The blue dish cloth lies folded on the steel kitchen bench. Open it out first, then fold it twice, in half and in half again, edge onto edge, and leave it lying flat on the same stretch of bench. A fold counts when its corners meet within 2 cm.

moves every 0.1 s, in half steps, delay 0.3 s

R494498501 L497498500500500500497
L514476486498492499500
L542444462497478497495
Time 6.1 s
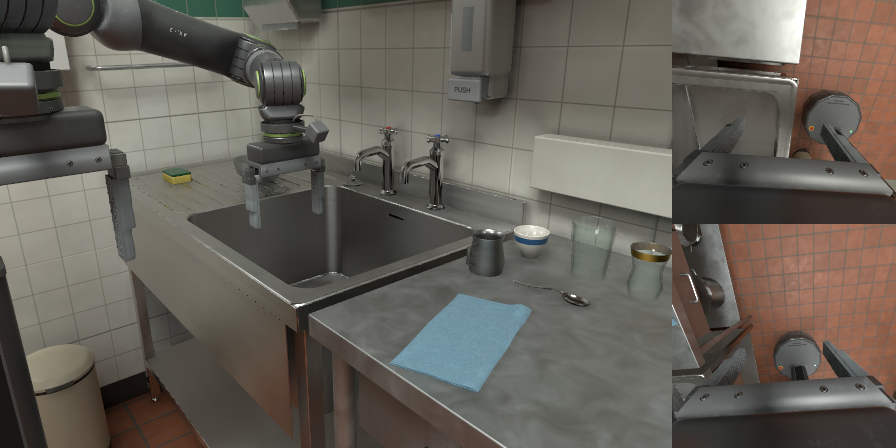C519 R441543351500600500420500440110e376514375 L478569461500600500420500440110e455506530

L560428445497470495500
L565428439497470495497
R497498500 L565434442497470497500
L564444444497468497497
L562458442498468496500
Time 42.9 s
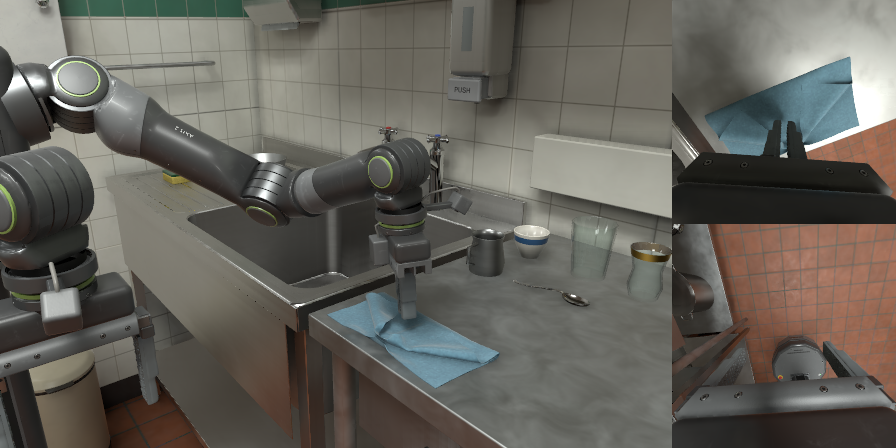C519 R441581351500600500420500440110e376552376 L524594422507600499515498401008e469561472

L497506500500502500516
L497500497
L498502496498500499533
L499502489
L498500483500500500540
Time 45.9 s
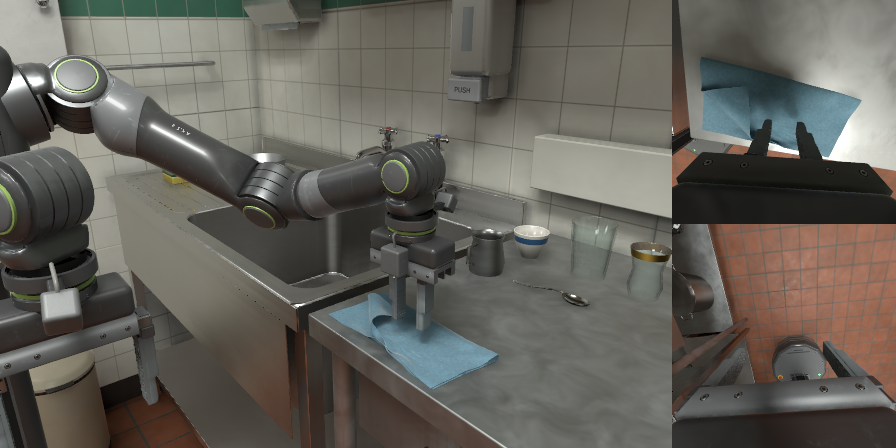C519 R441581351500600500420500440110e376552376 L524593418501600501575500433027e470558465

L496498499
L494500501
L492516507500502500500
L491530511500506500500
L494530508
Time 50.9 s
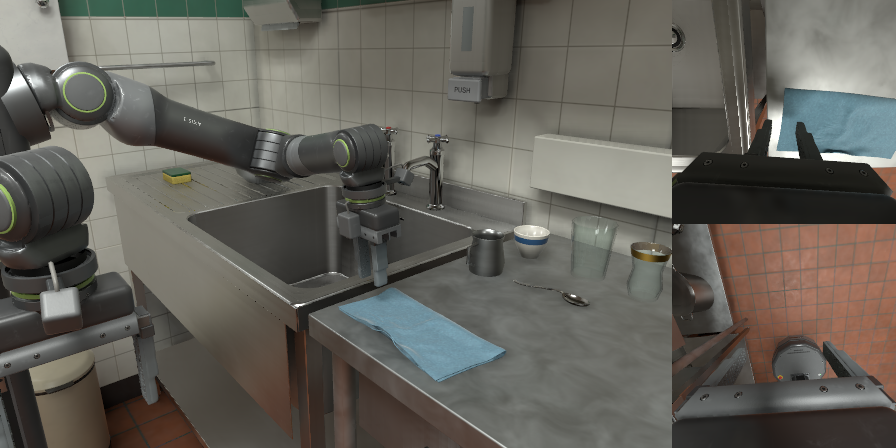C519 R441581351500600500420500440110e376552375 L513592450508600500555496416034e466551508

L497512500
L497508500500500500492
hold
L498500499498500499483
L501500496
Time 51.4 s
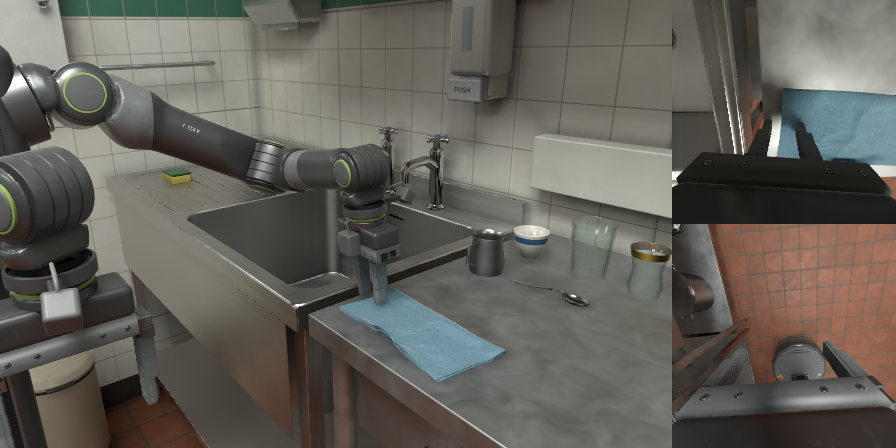C519 R441581351500600500420500440110e376552375 L513600449508600500552496415034e464556507

L502500491500500500477
L502500491
L502500491500500500495
L502500494
L502500494
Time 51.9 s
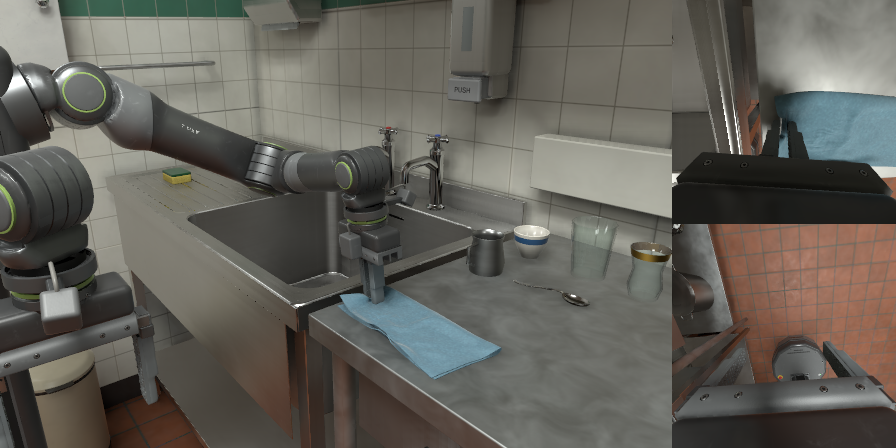C519 R441581351500600500420500440110e376552375 L514600448508600500552495415009e464557505

L502500494
hold
L498500499500500500490
hold
hold
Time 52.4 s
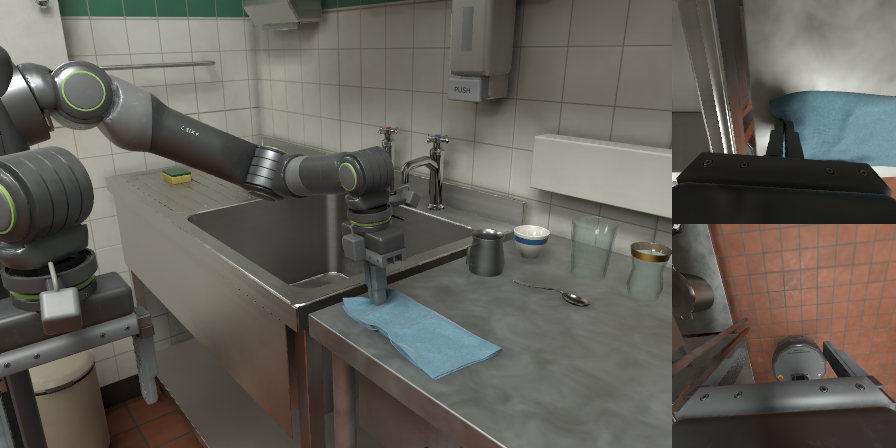C519 R441581351500600500420500440110e376552375 L515600446508600500552495415003e465558502

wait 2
L497490497
L499478494
L504464488
L508454484
L511450480
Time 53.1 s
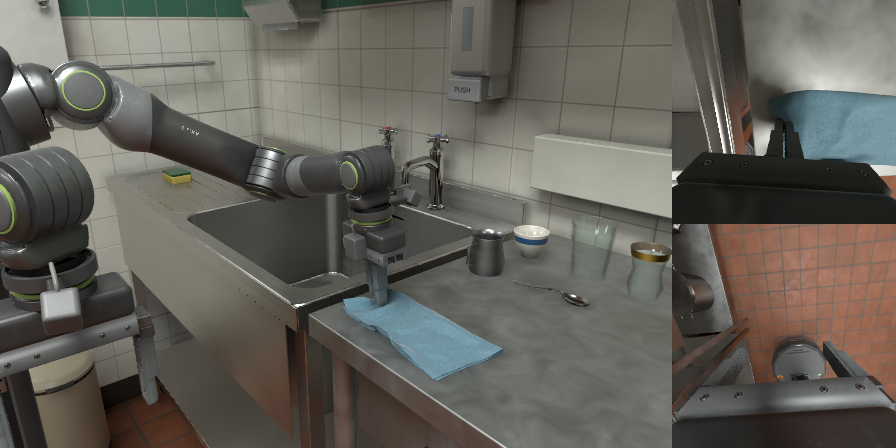C519 R441581351500600500420500440110e376552375 L515599445508600500552496415002e465558502

L510452478503500500500
L512456476
L512460476500500500500
L513464474496500499500
L514466473493500497500
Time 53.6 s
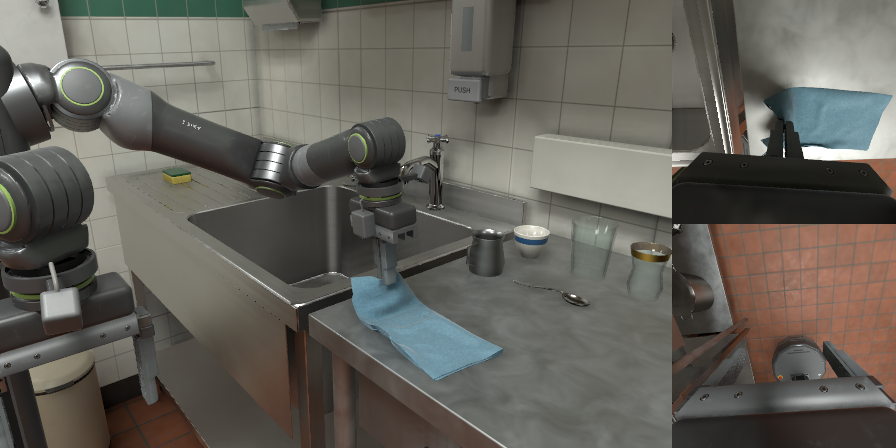C519 R441581351500600500420500440110e376552375 L518588440508600501552496415002e469555495

L518470468491502495500
L519474464491502495500
L524480455494500498500
L530484447500500500500
L536496439510498503500
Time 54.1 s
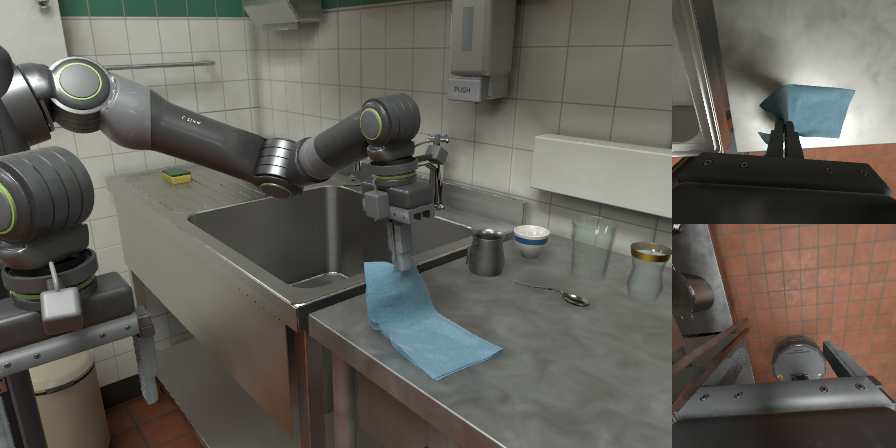C519 R441581351500600500420500440110e376552375 L524579432510599495551491415002e473552486

L536504437516498505500
L518504458513500503500
hold
L496498505
hold
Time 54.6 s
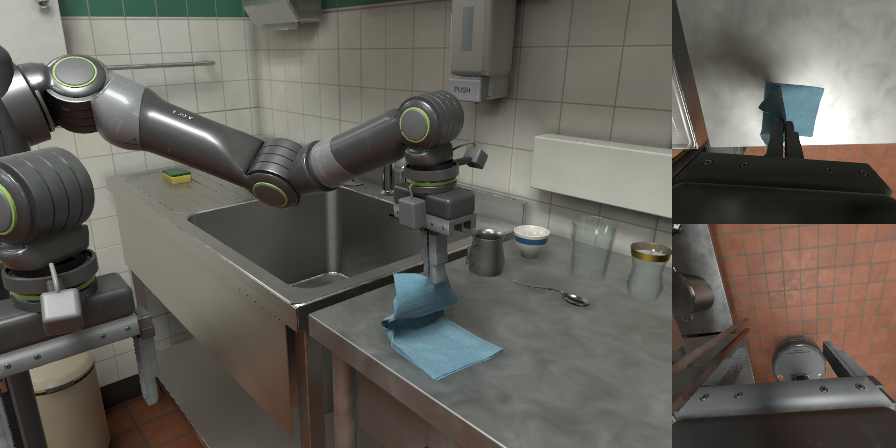C519 R441581350500600500420500440110e376552375 L533578416506600501552498415002e475548461

hold
hold
L504510485507500503500
L512520476512502507500
L513524472512502507500
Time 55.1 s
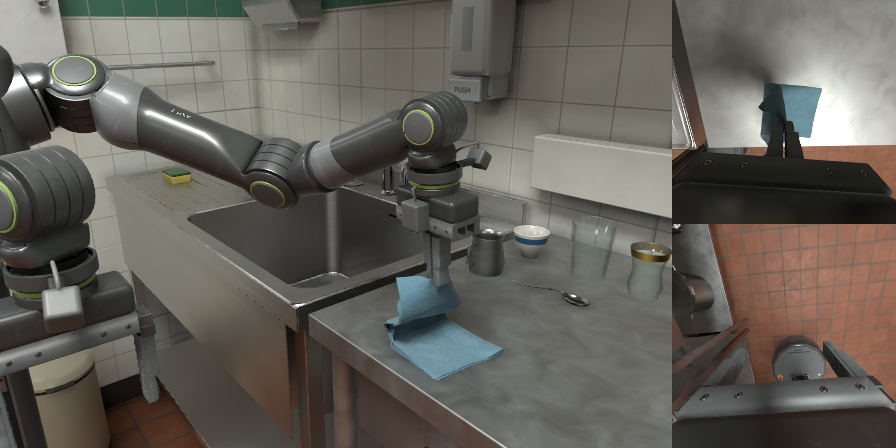C519 R441581351500600500420500440110e376552376 L533578416507600502552498415002e475547458

L510526475509502502500
L508530481505502497500
L505534484505502491500
L504534485503502487500
L503532487500502487500
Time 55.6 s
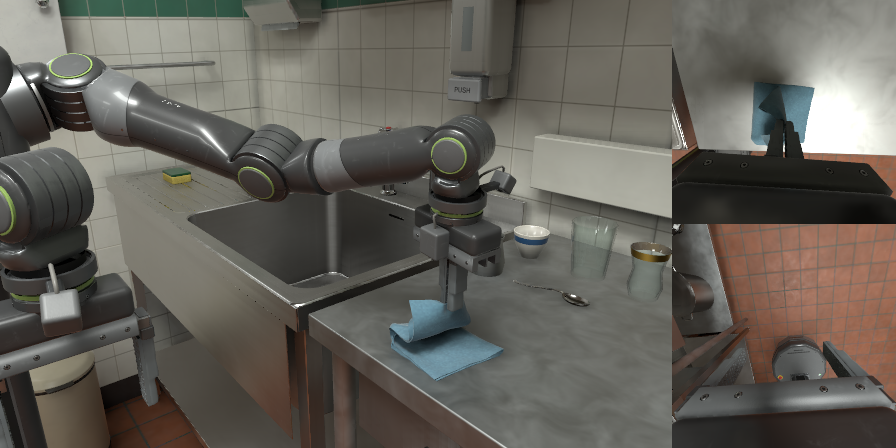C519 R441581350500600500420500440110e376552376 L537585409502599511551508414002e474540444

L502528491495502493500
L498526493491502498500
L498520496490502500500
L496514499492500501526
L494504501495500503500
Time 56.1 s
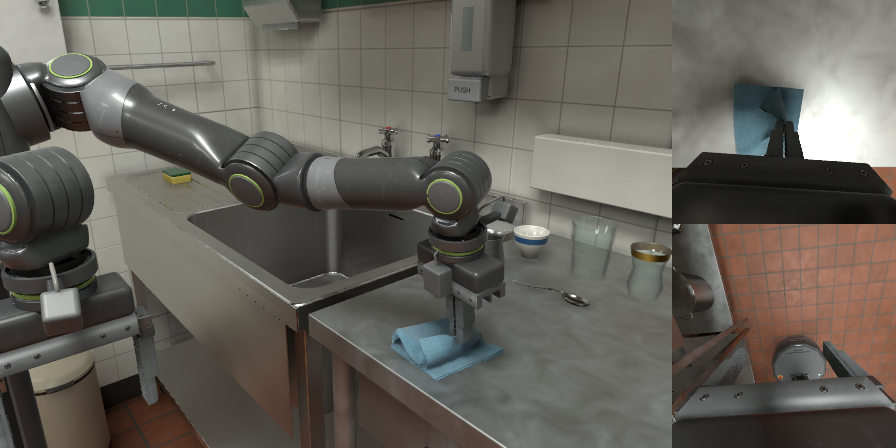C519 R441581351500600500420500440110e376552376 L540594406510599511550504414002e471542439

hold
hold
hold
hold
hold
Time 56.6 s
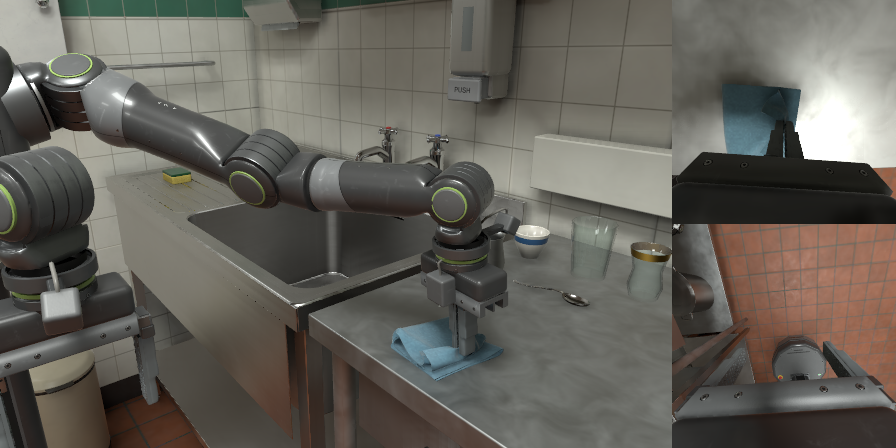C519 R441581351500600500420500440110e376552376 L541598405509600505550500413002e472541439

hold
hold
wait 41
L492496504500500497504
L492486504
L492476504500500500506
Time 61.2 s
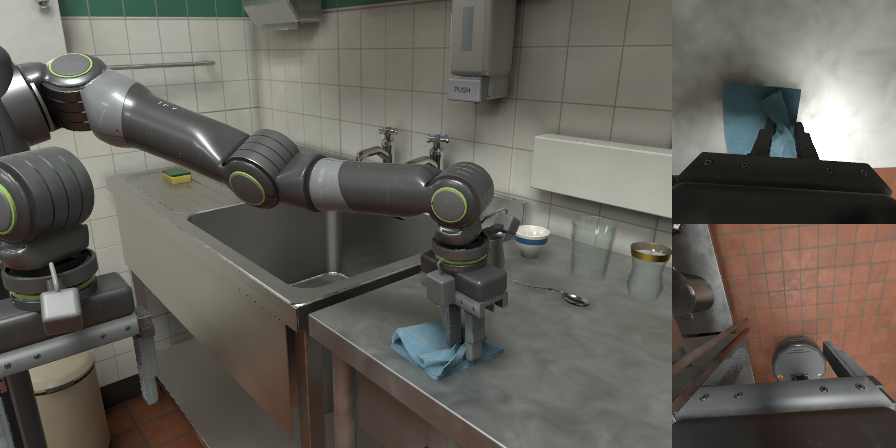C519 R441581351500600500420500440110e376552376 L541598405509600505549500413028e472541439

L493458502
L493450502
L493464502
hold
hold
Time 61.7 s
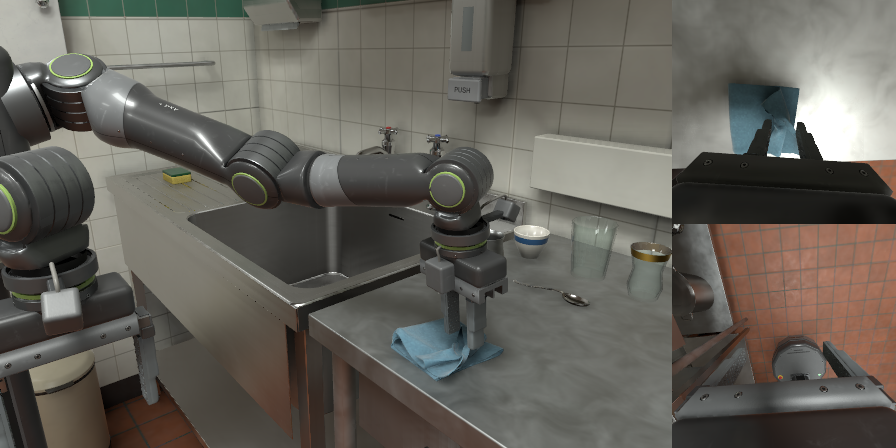C519 R441581351500600500420500440110e376552376 L540592405509599505549500413034e472542441

hold
L493496502
hold
hold
hold
hold
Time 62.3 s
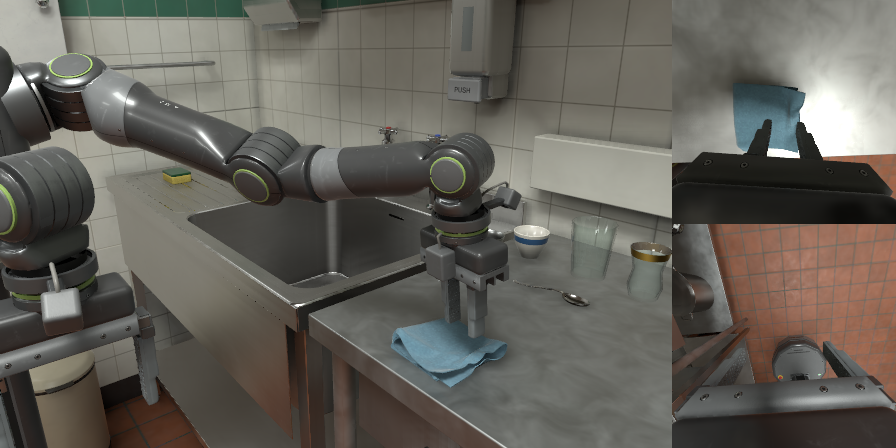C519 R441581351500600500420500440110e376552376 L540589405509599505549500413034e472541441

hold
L492496504
L491496505
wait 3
L505510484512500479500
L515522469521500458500
L511524468520500460500
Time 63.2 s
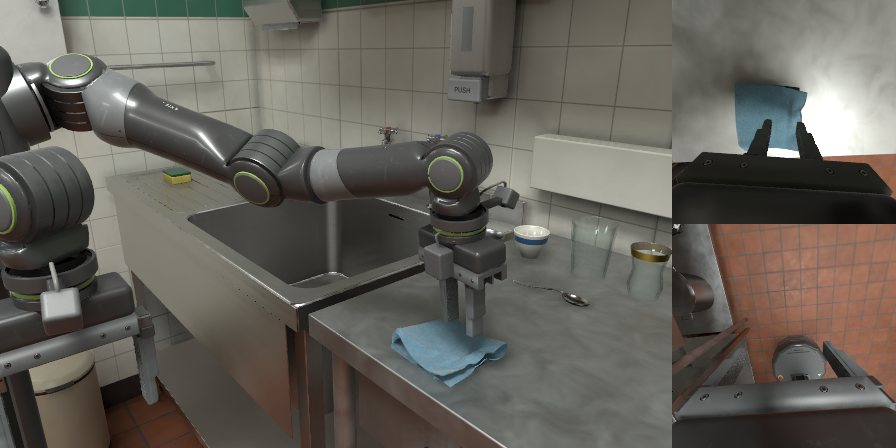C519 R441581351500600500420500440110e376552376 L540589405509599505549500413034e472542442

L505520481514500473500
L502518494509500486500
L499516502
L496514502
L493512502
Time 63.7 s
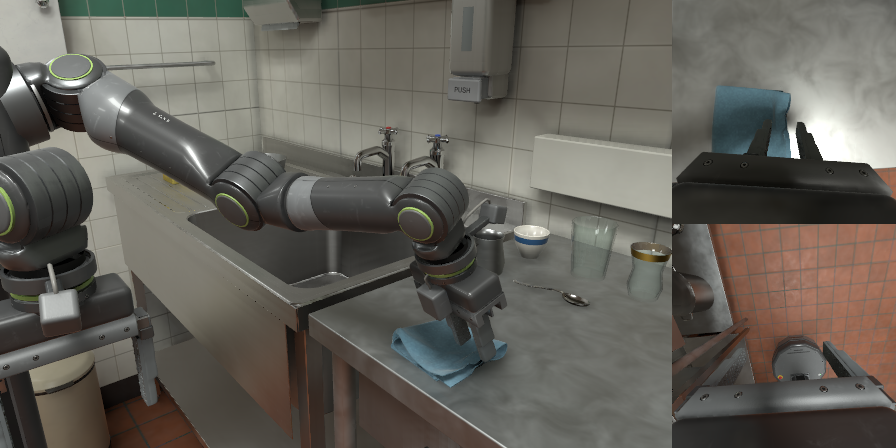C519 R441581350500600500420500440110e376552376 L543594399534592518549499413034e467549435

L493508502
L493506502498500499491
L493502505
L492500507500500500483
L492500509
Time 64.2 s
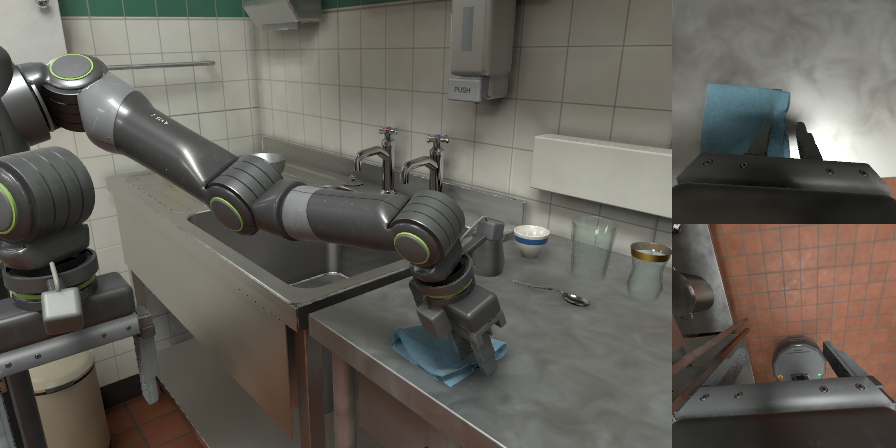C519 R441581351500600500420500440110e376552376 L544599399536591520549499413034e466549434

L491500511500500500475
L490500512
L488500511500500500495
L491500511
L491500511
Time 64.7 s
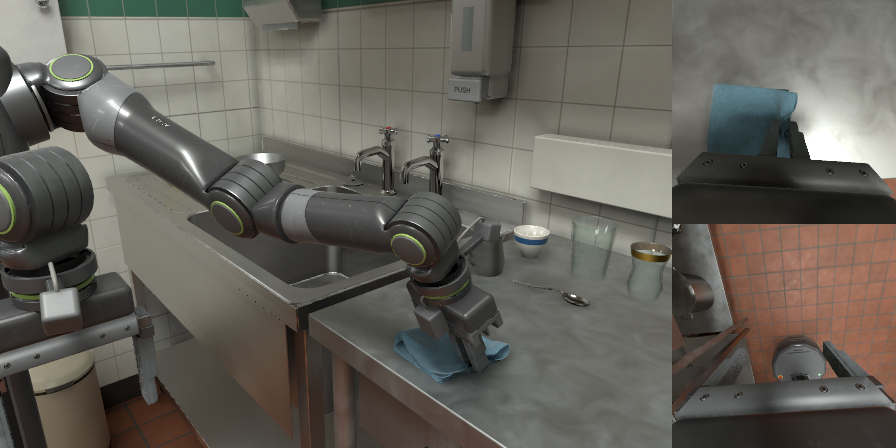C519 R441581351500600500420500440110e376552376 L543599400536591519549499413013e466552436

L491500511
hold
hold
hold
L493490505
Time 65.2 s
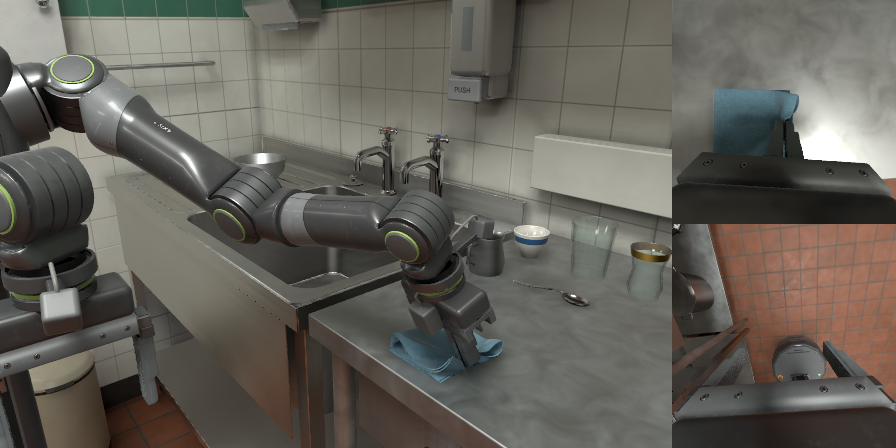C519 R441581351500600500420500440110e376552376 L542599402536591519549499413003e465555439

L491476508502500501500
L489456514502498501500
L484440520
L479442526500498500500
L480454528500498500500
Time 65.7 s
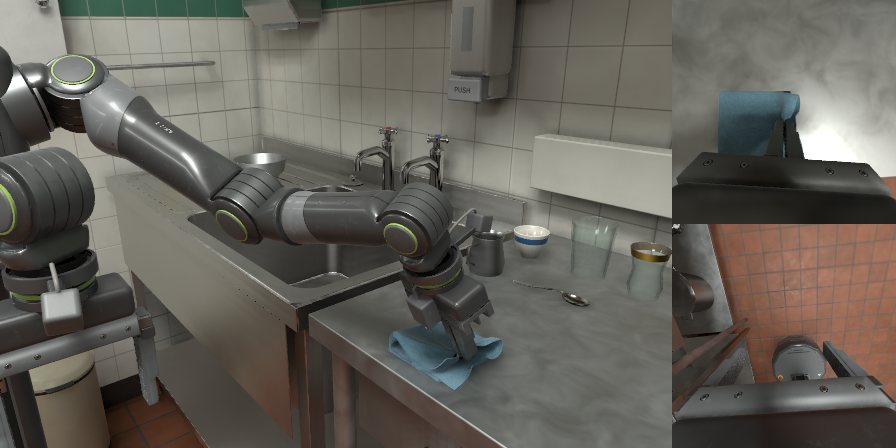C519 R441581351500600500420500440110e376552376 L541596403535591520549500413003e466555440

L480462528
L479468529500498500500
L476474532
L477476535498498499500
L475478537494500498500
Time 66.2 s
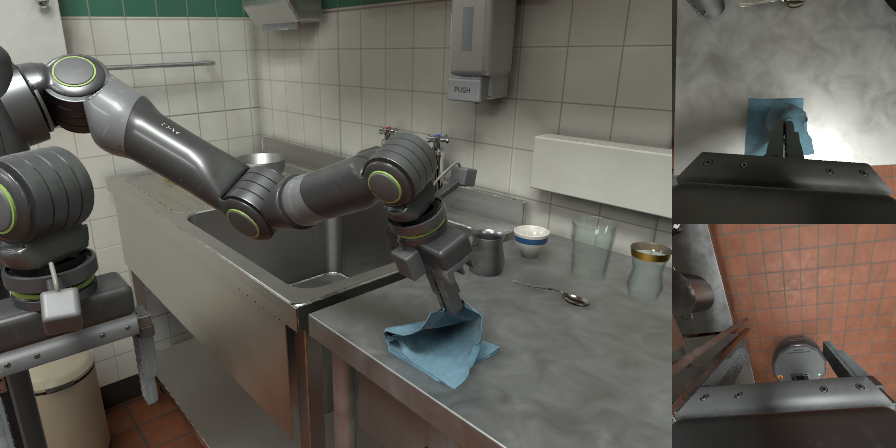C519 R441581351500600500420500440110e376552376 L537583410535591520551500414003e468557448

L475482537493502497500
L483490525
hold
hold
hold
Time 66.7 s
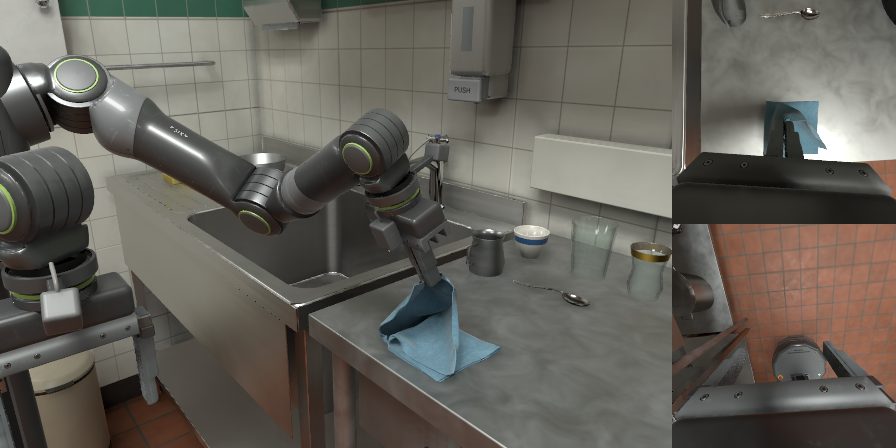C519 R441581351500600500420500440110e376552376 L531578419537591517550495414003e469560461

hold
hold
hold
L499496502
hold
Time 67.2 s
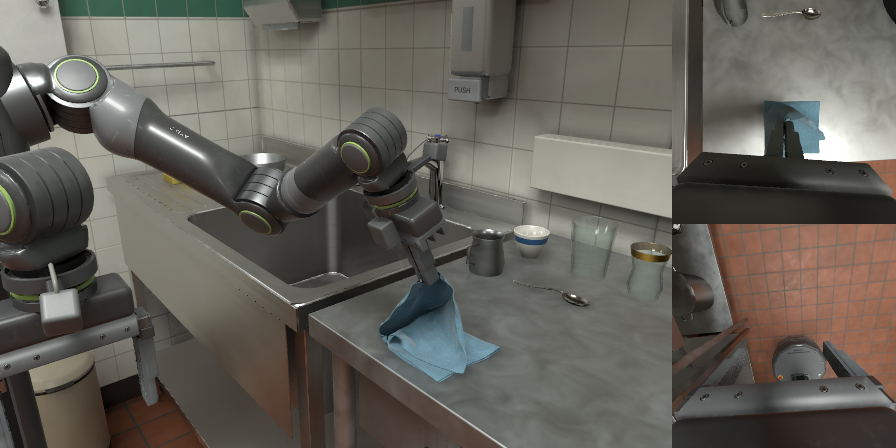C519 R441581351500600500420500440110e376552375 L531578419537591517551495414003e469560462

hold
hold
hold
L505504484502494501500
L514510467503490503500
L516514459504490501500
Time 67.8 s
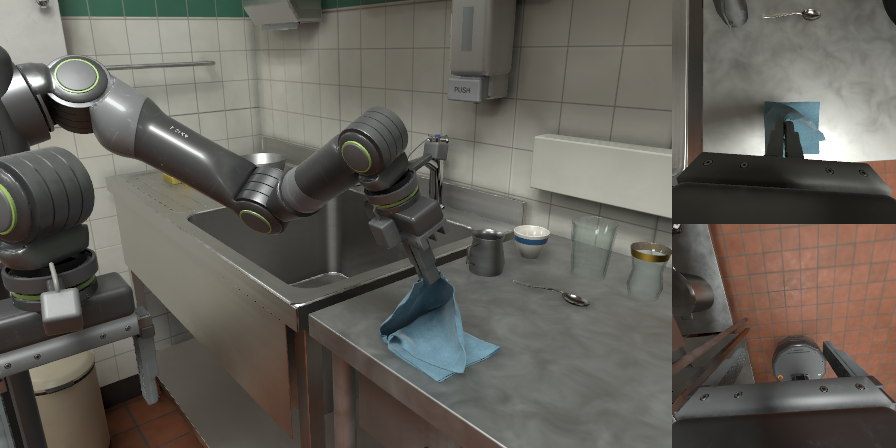C519 R441581351500600500420500440110e376552376 L531578419537591517551495414003e469560462

L517516463504494501500
L516522467
L516526471
L515530476
L513532477
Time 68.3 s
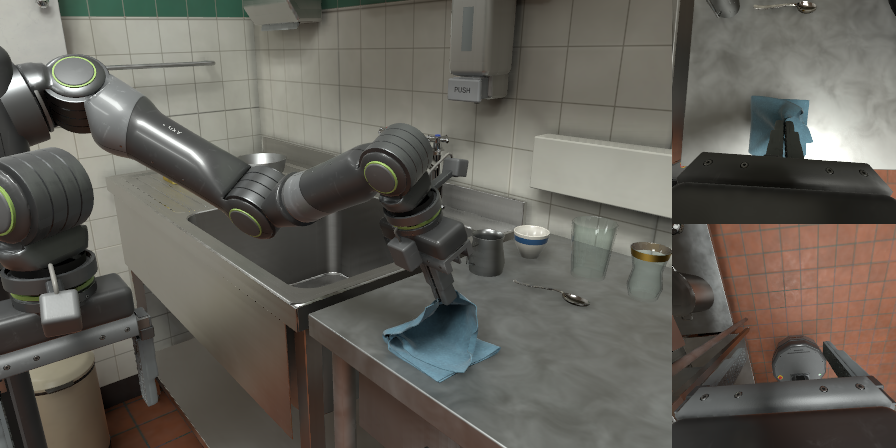C519 R441581350500600500420500440110e376552375 L536582411534591522556499417003e468557449

L511532480
L507530485
L503528490
L501526493
L498522496
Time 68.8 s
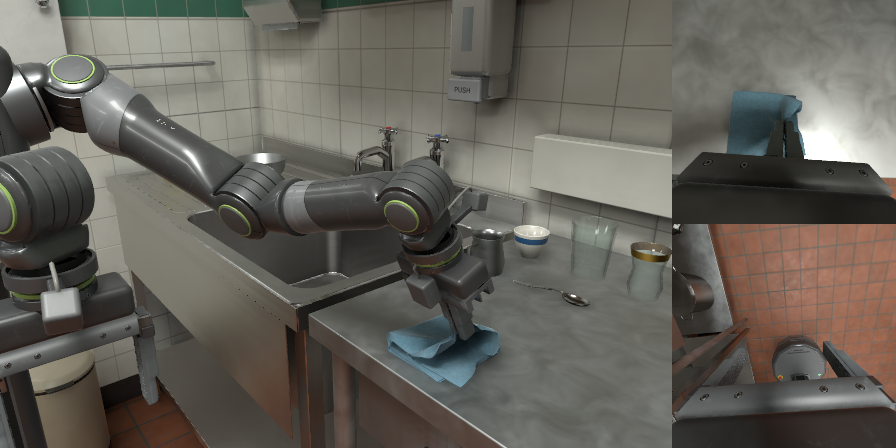C519 R441581351500600500420500440110e376552376 L541592404534591522556499417003e467553440

L497518500
L496512502
L495504503500498500509
L492500507
L487500513500500500521
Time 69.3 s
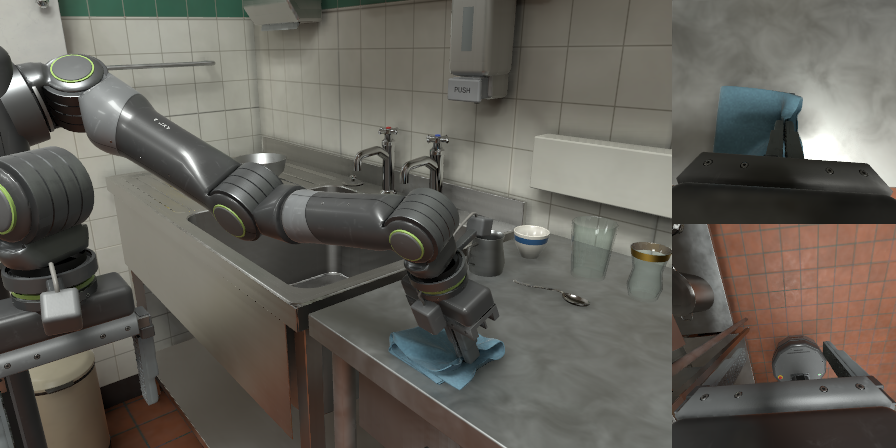C519 R441581351500600500420500440110e376552376 L542599402534591522556499417003e466553437

L481498523
L479498529500500500523
L479498529
L481498523
L486498514
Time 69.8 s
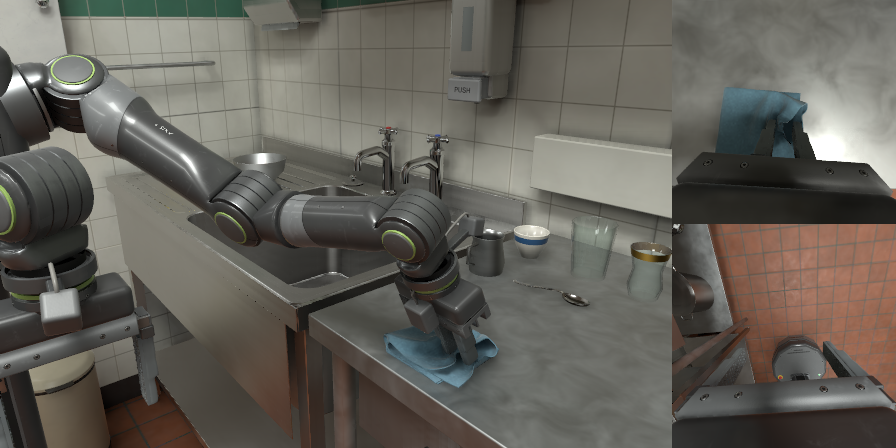C519 R441581351500600500420500440110e376552376 L539599405534591522557499418030e465556440

L491498508
L495488503
L496478502499500502503
L494470498495500509500
L491470492488498521500
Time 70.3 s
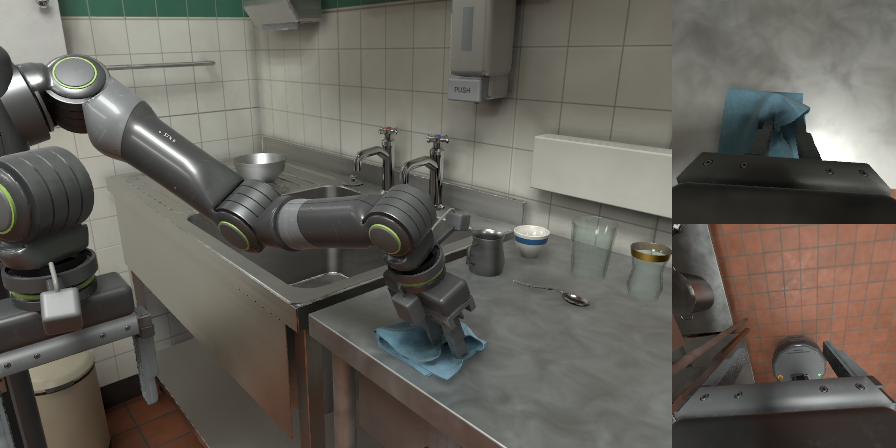C519 R441581351500600500420500440110e376552376 L537599410534591522557499418032e465562447

L489470486481498539500
L484472482477498548500
L486478486482498532500
L491490495494500511500
hold
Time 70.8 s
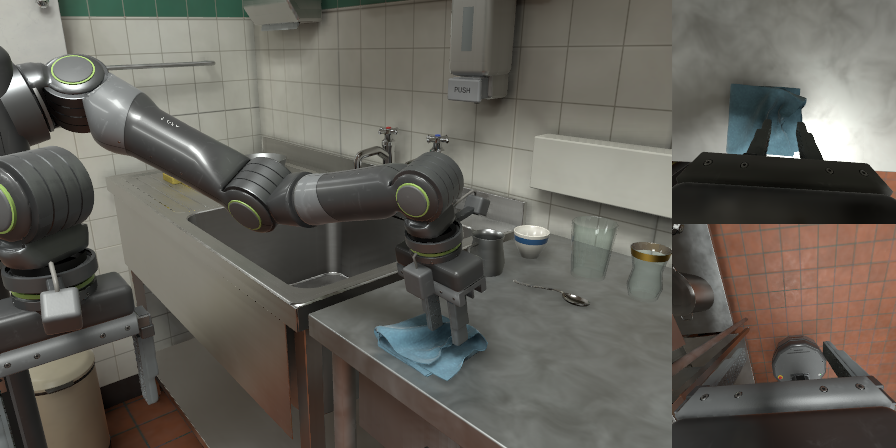C519 R441581351500600500420500440110e376552376 L535592407513598512557503418035e469553445

hold
hold
hold
L504506483515498479496
L513512464530494457495
L512514460528496459500
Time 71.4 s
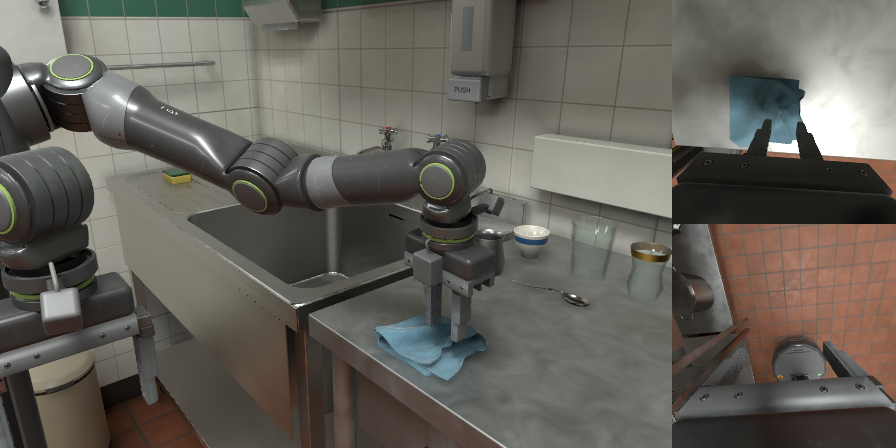C519 R441581351500600500420500440110e376552376 L535591406503600508557504418035e472545443

L507512475520498472500
L502514491510498485500
L497514500
L495514503
L495514503
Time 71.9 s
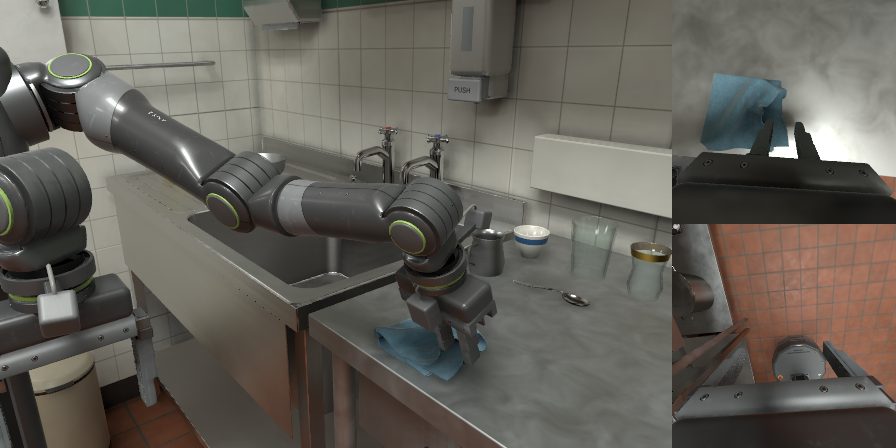C519 R440581350500600500420500440110e376552376 L538595398529592527561504421030e465548432

L494512501
L494506501500500500492
L492500504
L491498505500500500485
L491498508
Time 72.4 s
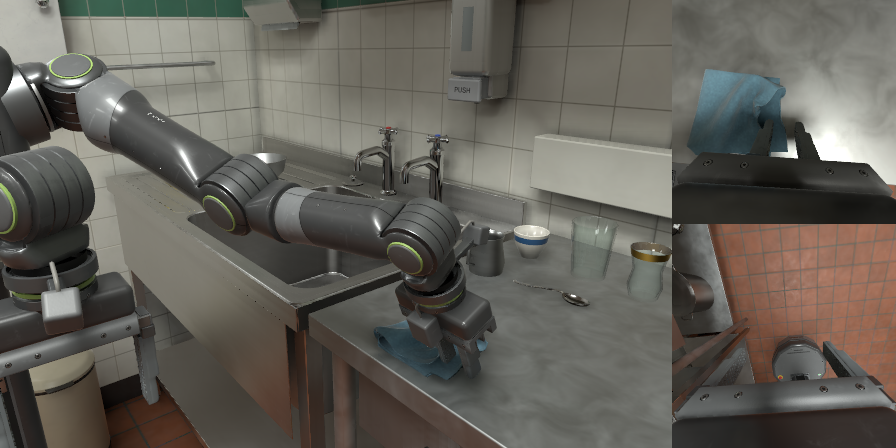C519 R441581351500600500420500440110e376552376 L538599398530591527561504421030e464548430

L490498510500500500488
L488500511
L490500510500500500495
L490498510
L490500510
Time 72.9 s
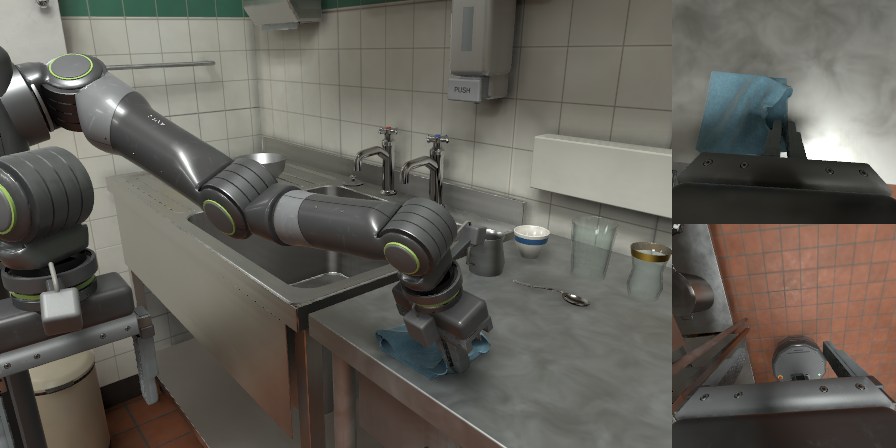C519 R441581351500600500420500440110e376552376 L537599399530591528561504421007e464550431

L492500509
hold
hold
hold
L493490505498502499500
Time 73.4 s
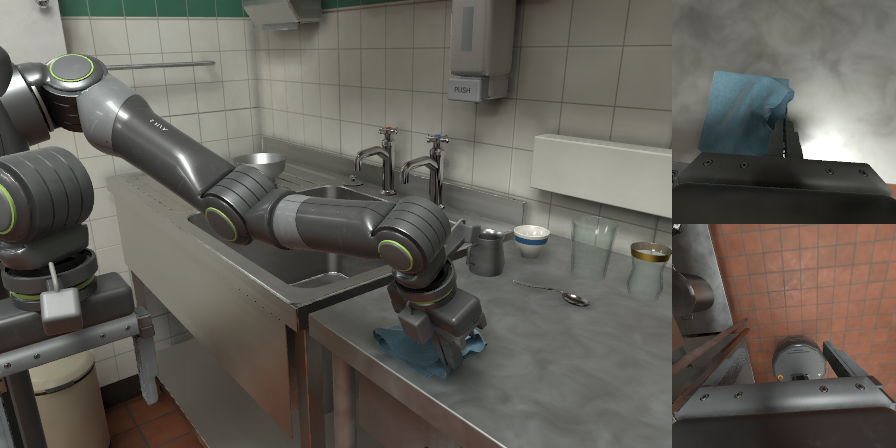C519 R441581351500600500420500440110e376552376 L536599401530591528561504421002e464553434

L491480508497502497500
L489468514
L486464511497500497500
L489476507
L495490503
hold
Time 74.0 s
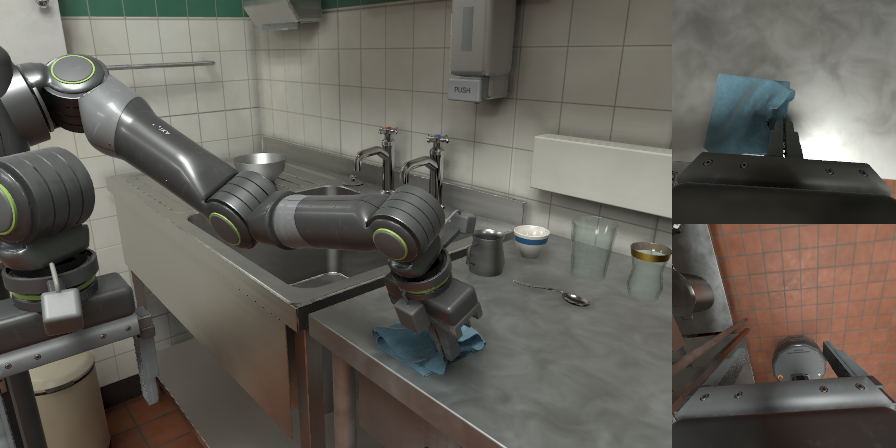C519 R441581351500600500420500440110e376552376 L535596402531591526561502420002e464556438

hold
hold
hold
L484478513498504499500
L474460525498506499500
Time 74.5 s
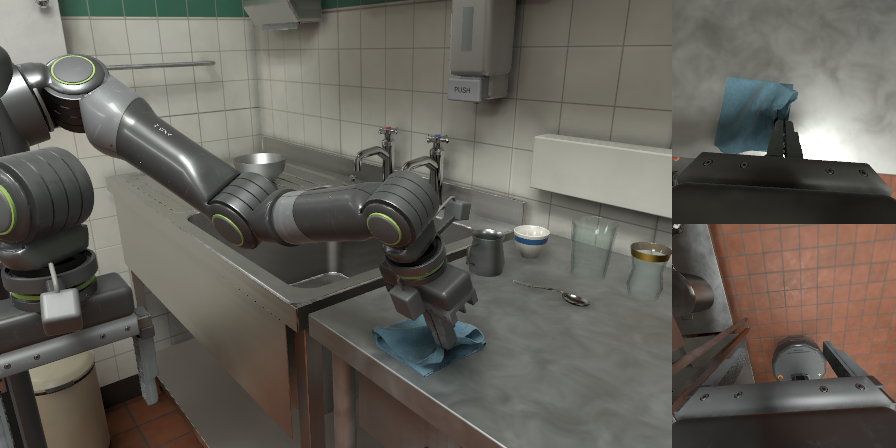C519 R441581351500600500420500440110e376552376 L534593403532591525561501420002e465557439

L471460533498506499500
L470474530500504500500
L484506510500504500500
L501536486502504501500
L511546473503504503500
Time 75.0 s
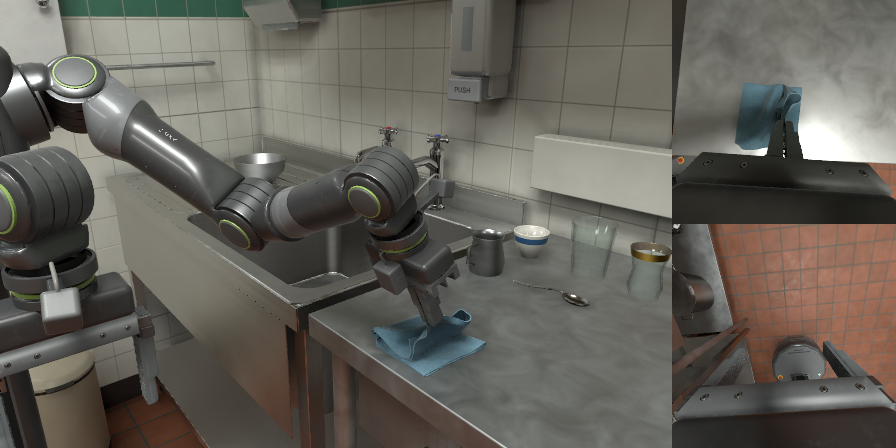C519 R441581351500600500420500440110e376552376 L530587407533591523558500418002e465561446

L516542471504502501500
L510532482
L501518493
L497508500500500500500
hold
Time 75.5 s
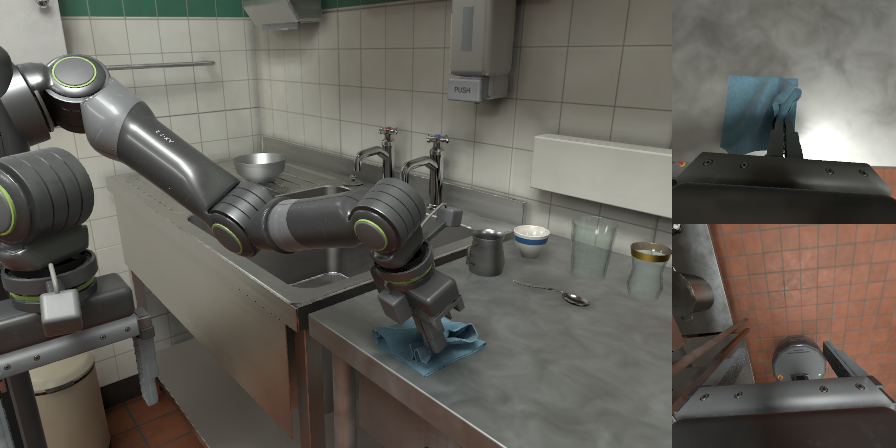C519 R441581350500600500420500440110e376552376 L532596404532591525555503417002e463561443

hold
hold
hold
hold
L497496500
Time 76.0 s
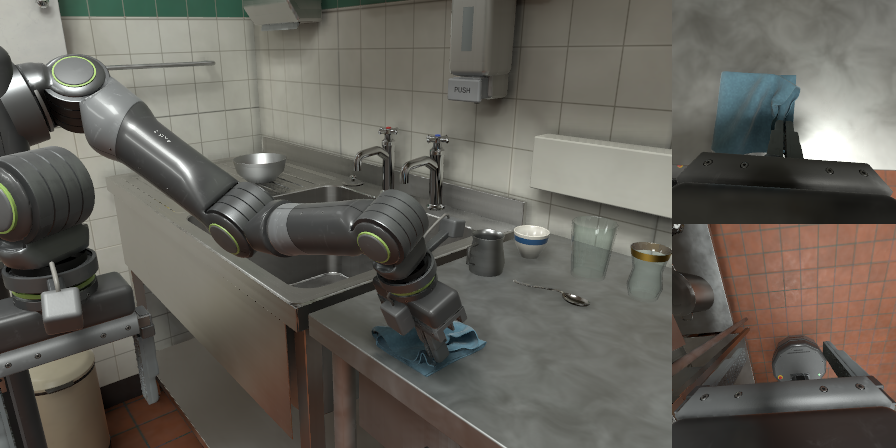C519 R441581351500600500420500440110e376552376 L532599404532591525555503417002e463561441

L497496497
hold
hold
hold
hold
hold
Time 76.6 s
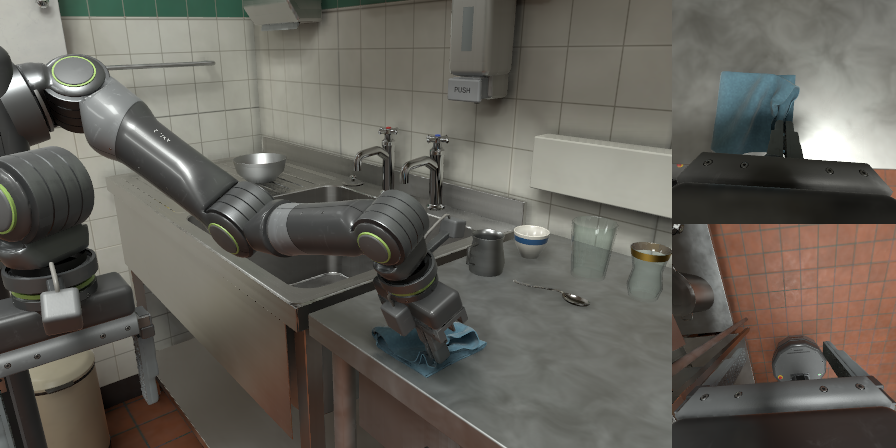C519 R441581351500600500420500440110e376552376 L532598403532591525555503417002e463561441

hold
L496496502500500500518
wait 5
L496492502
L496482502
L499474504495500503504
L502470510488498511500
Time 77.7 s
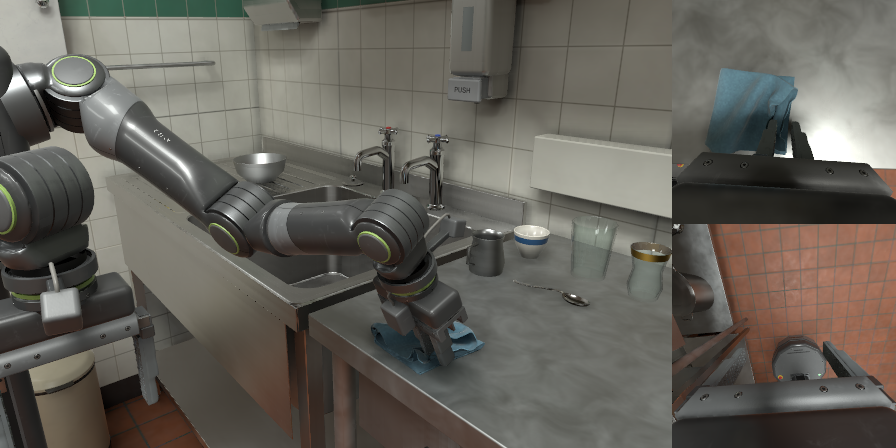C519 R441581351500600500420500440110e376552376 L532598403532591525555503417020e463561441

L510468519477494525514
L517468527464492538500
L514472524467492535500
L506484512482496516500
L496494502
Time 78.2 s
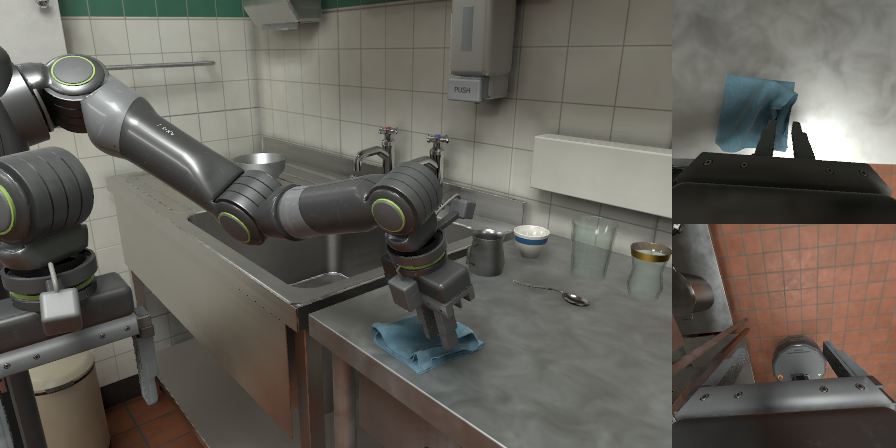C519 R441581351500600500420500440110e376552376 L534592405523596517557501418029e467555444

L493498499500500500500
hold
hold
hold
hold
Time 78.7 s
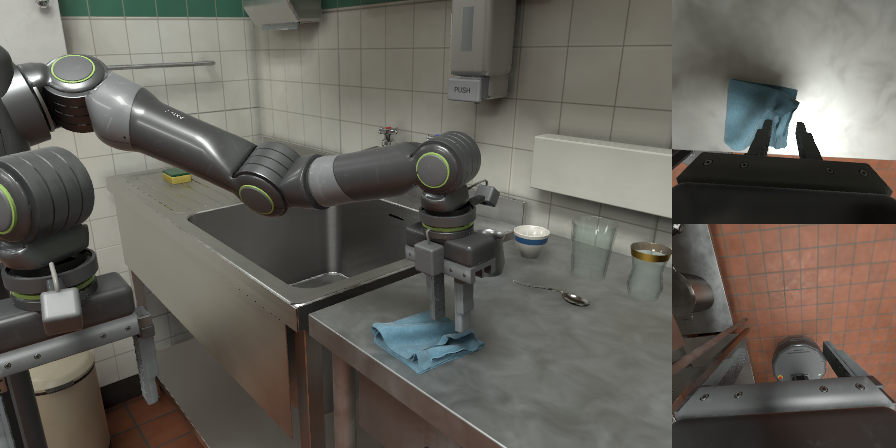C519 R441581351500600500420500440110e376552376 L536589408507600502560497420034e472547448

hold
hold
L495496503
hold
hold
L494498501
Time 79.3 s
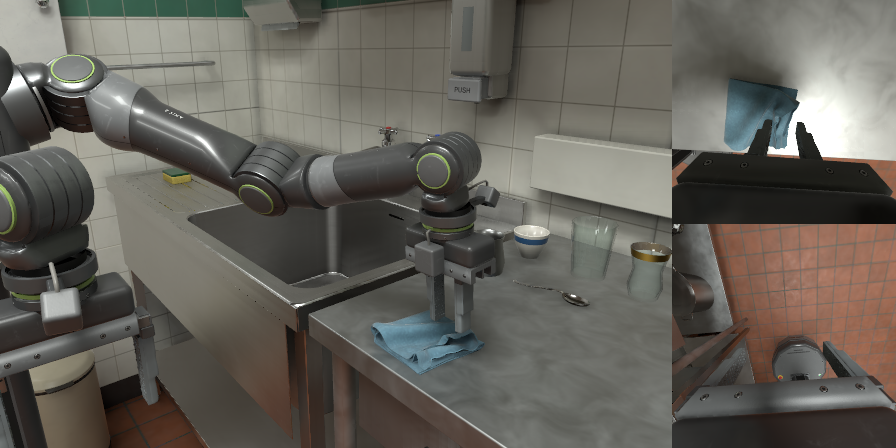C519 R441581351500600500420500440110e376552376 L536589408507600502560498420034e472547448

L493502502500500500496
L492516507498506499500
L490532512498510499494
L491534514498510499500
L492530509498506499500
L493522505
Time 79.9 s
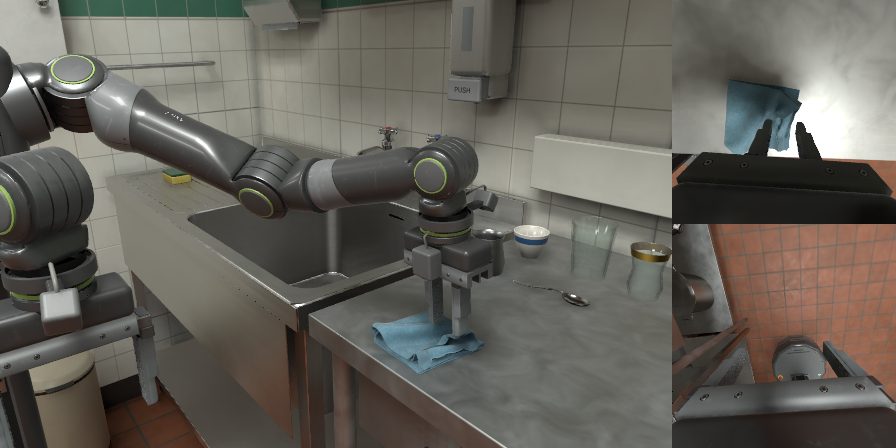C519 R441581351500600500420500440110e376552376 L536592409507600501557497418028e472549450

L494516501
L497508500
L496506502500500500493
hold
L493500505500500500490
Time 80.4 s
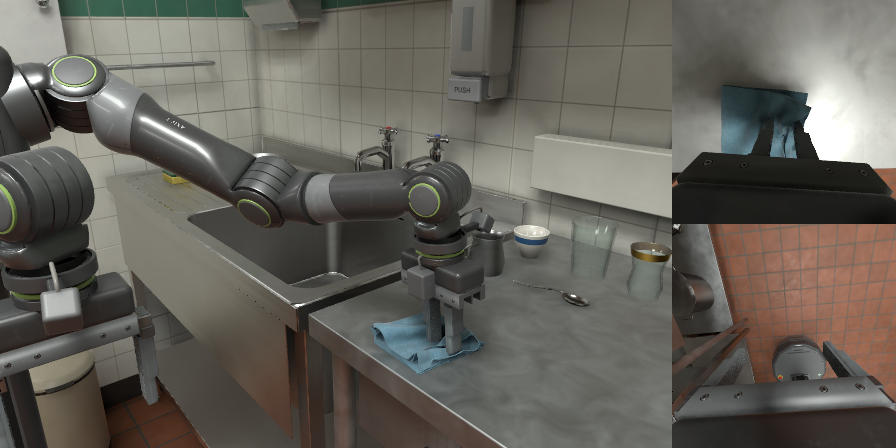C519 R441581351500600500420500440110e376552376 L535599410508600500554496416028e471554452

L492500507
L492500509
L492500509500500500490
L491500508500500500491
L491500508500500500494
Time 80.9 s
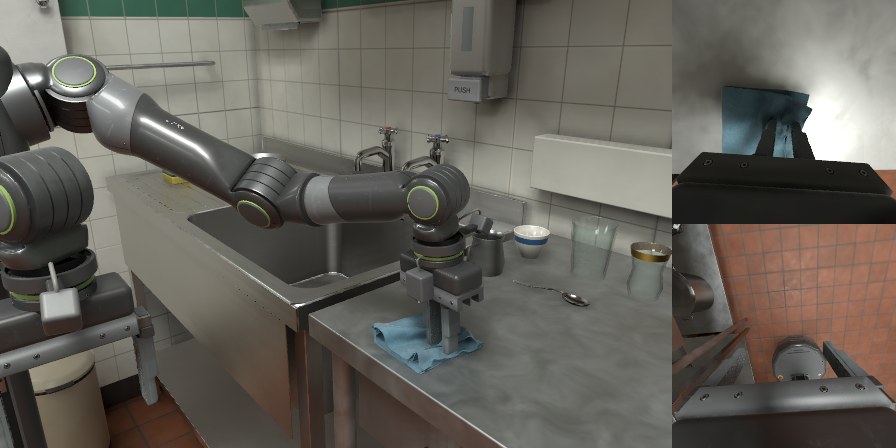C519 R441581351500600500420500440110e376552376 L535600411508600501554496416018e471554453

L491500508
L492500507
hold
L495500503
hold
